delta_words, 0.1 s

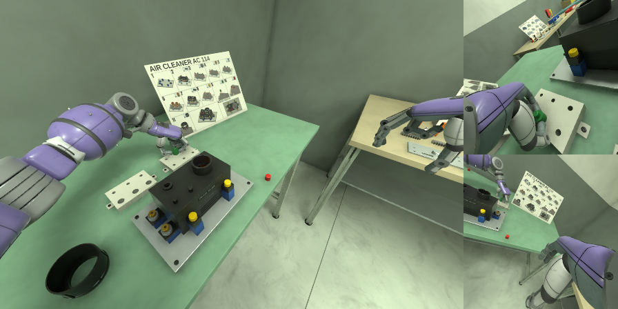R 349 216 252, 0 100 0, -44 0 90, 75, tips 15 2 124, 24 92 125, 6 91 125, -10 40 66. L -206 401 465, 3 100 1, -93 3 -37, 9, tips 17 -29 107, 18 -62 108, 7 -43 74, -10 -40 66. Base. Head 0 41. Camera 1267, 0 66 75, 100 0 0

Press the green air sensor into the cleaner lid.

R right 0 open 1t500500500i500500500m500500500r500500500 L right 0 close 3t500497498i501504498m500500498r500500498 B500500500
